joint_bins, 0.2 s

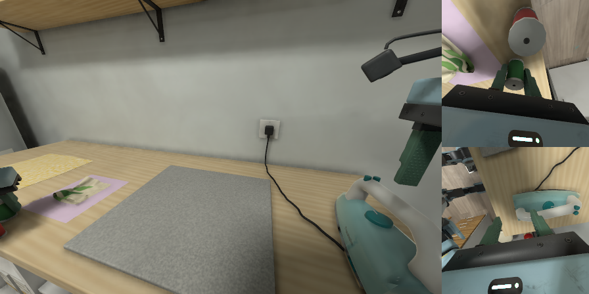R joints 164 34 -84 94 -57 112 -23, 467 -168 217, 0 0 -100, 100 0 0, 61. L joints 145 99 -85 97 76 -100 48, 402 675 28, 17 25 -95, -80 60 1, 33. Torso joints 205. Camera 266 26 322, 90 26 -34, 28 -96 0

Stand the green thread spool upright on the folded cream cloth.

128 128 128 128 128 128 128 141 130 122 137 123 128 117 126 60 128
